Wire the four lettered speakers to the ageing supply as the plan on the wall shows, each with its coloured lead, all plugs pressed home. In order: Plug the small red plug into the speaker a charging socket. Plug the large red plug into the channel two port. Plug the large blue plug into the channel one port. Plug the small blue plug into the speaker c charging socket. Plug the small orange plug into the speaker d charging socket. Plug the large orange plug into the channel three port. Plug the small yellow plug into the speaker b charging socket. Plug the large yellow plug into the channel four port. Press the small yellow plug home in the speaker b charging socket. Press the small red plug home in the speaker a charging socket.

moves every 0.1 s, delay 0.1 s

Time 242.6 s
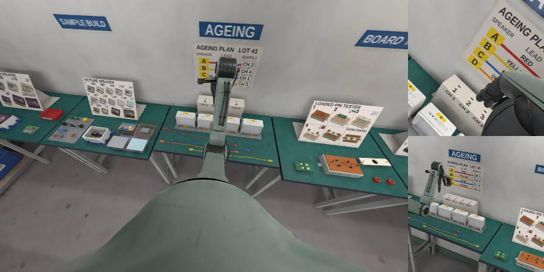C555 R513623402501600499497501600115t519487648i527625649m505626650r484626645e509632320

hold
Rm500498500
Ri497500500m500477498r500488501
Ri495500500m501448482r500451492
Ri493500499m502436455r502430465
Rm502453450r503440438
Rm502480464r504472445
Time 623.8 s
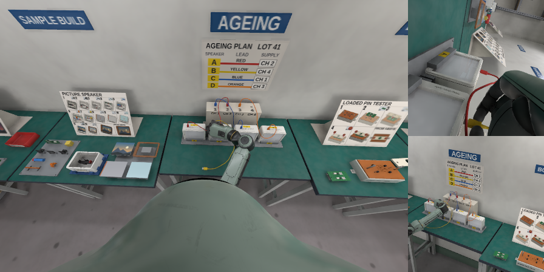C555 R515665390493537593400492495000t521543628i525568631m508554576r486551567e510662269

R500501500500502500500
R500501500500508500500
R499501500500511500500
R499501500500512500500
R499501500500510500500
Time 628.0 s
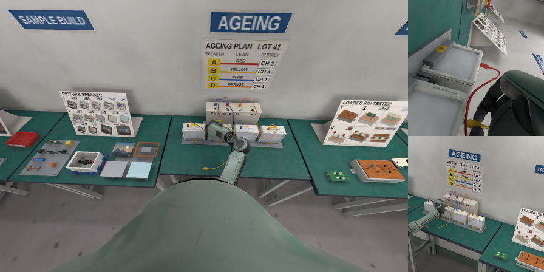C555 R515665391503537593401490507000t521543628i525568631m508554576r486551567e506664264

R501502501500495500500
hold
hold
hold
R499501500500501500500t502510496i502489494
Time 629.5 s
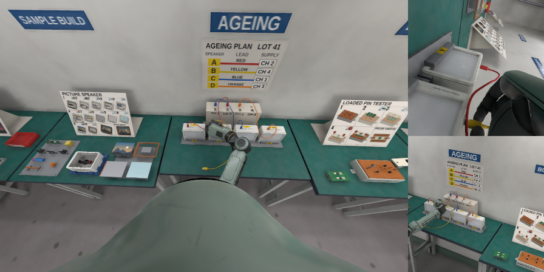C555 R515665391498537593401490502000t520543627i524568631m508554576r486551567e508663266

R500503501499492500500
R500503500499500500500
R500503500500507500500
R499504499500510500500
R499504499500510500500
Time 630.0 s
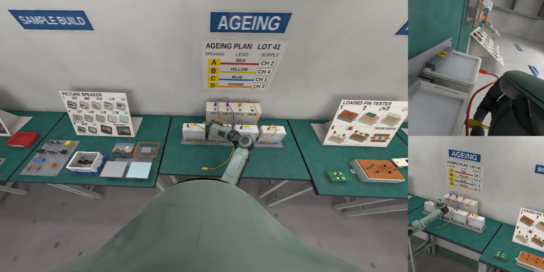C555 R515666391492537593401490495000t520543627i524568631m508554576r486551567e509663268

R499504500500504501500
R500504501500498501500
hold
R500504500500499500500
hold
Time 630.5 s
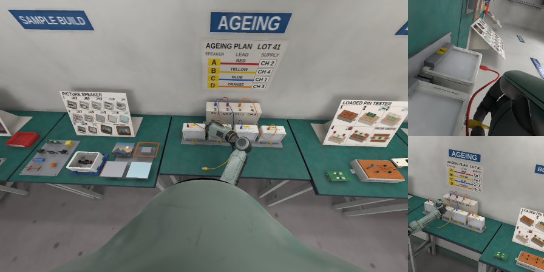C555 R515666391498537593401489503000t520543627i524568631m508554576r486551567e507663265

R500504500
hold
hold
R500503500500500502500
R501501500500500504500
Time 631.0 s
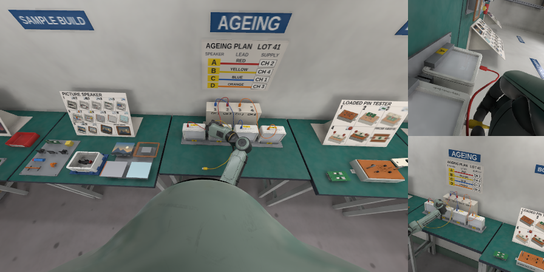C555 R515666391498537593401489502000t520543627i524568631m508554576r486551567e507663265

R501500501500499505500
R501500501500499505500
R501500499500500504500
hold
R500500499501498501500
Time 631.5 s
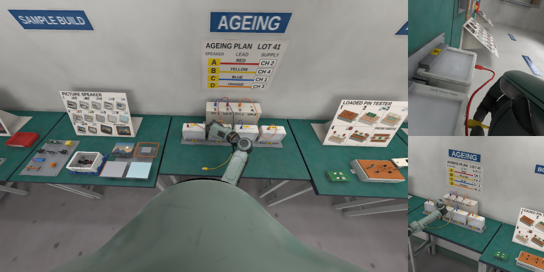C555 R515665391495537593402481502000t520543627i524568631m508554576r486551567e508663265

R500500500501497500500
R501501501500498500500
R500501502
R499501502500503500500
R499501502500507500500
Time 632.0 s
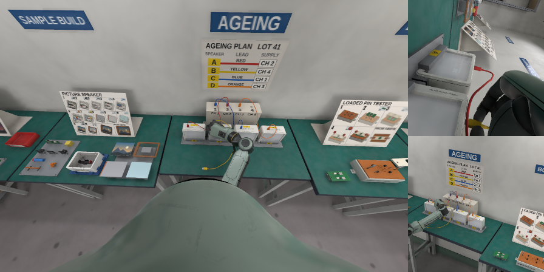C555 R515665391492536593402480499000t521543627i524568631m508554576r486551567e509663267

hold
hold
R500501500500498500500
R500501499500495500500
R501501499500492500500
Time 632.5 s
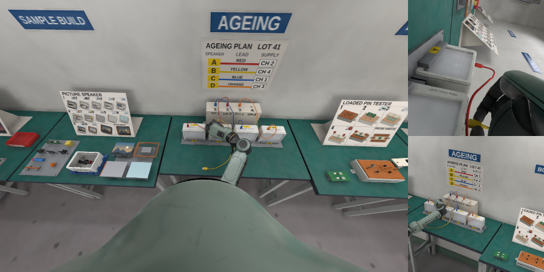C555 R515665391496536593402480504000t520543627i524568631m508554576r486551567e508664265

R501502500500492500500
R500502501500499500500
R500502501500508500500
R500502500500511500500
R500503499500510500500
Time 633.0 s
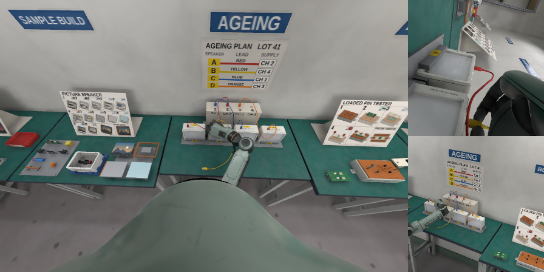C555 R515666391493536593402480500000t520543627i524568631m508554576r486551567e508663266

R500503500500502500500
R501503501500494500500
R501503501500494500500
hold
hold
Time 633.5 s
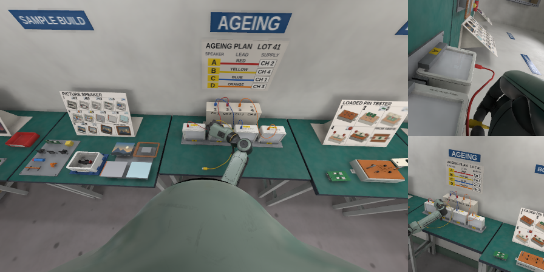C555 R515666391495536593402480503000t520543627i524568631m508554576r486551567e508663266

R500502500500499498500
R500502501500498496500
R500502501500499496500
R500501501500499497500
R501501501500499498500
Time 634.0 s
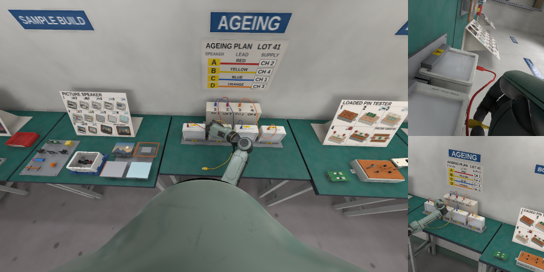C555 R515666391494536593401484500000t520543627i524568631m508554576r486551567e508663266

R502502501
R502502502500499500500
R501502502500498500500
R500502502499501499500
R499502501499504499500
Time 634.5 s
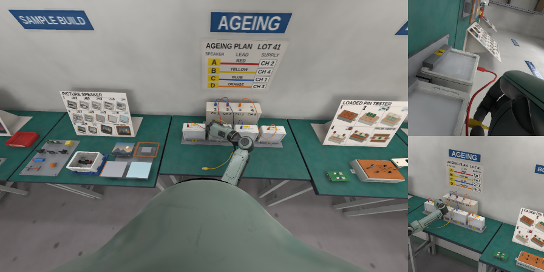C555 R515666391493536593401486498000t521543627i524568631m508554576r486551567e509663268

R498502500500502500500
R498502498501499500500
R499502498500497500500
R500502498
R502502499500501500500
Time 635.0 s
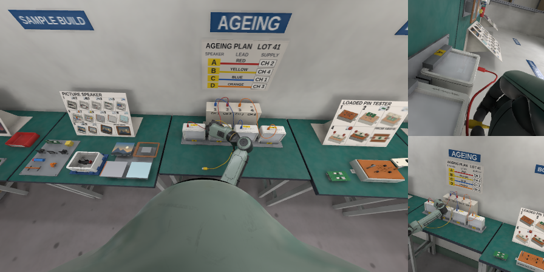C555 R515666391494537593401486499000t520543627i524568631m508554576r486551567e509663267

R503502499500503500500
R502502501
R502502503500499500500
R502502503500497500500
R501503503
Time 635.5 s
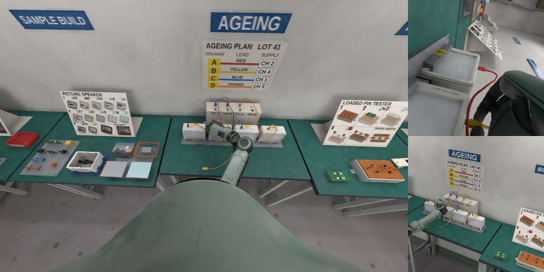C555 R516666391495537593401486500000t520543627i524568631m508554576r486551567e509663267

R499503502500501500500
R497502501500504500500
R497502500500502500500
R498503499500498500500
R500503499500497500500
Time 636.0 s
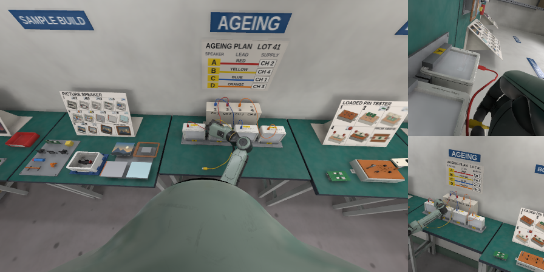C555 R515666391496537593401486501000t520543627i524568631m508554576r486551567e508663267

R501502498500498500500
R501502499500501500500
R501502500500504500500
R501503501500502500500
R500503502500499500500
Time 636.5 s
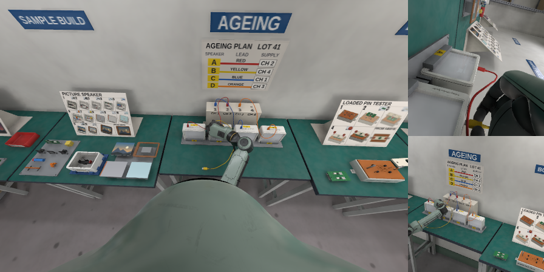C555 R515666391495537593401486501000t520543627i524568631m508554576r486551567e508663266

hold
hold
hold
Rt504512495i503487493
R500504500500499500500t504514494i503485492
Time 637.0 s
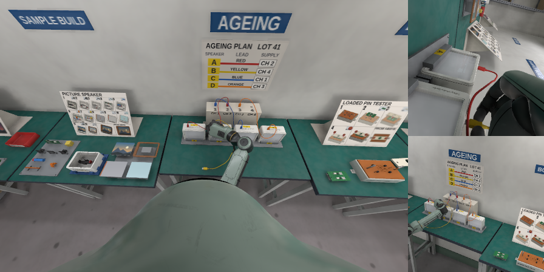C555 R515666391495537593401486500000t520543627i524568631m508554576r486551567e509663267

R500504500500498500500i502485491
R501505501500496501500t504514494
R502506501500494501500
R502506501500494501500
R502505501500501501500
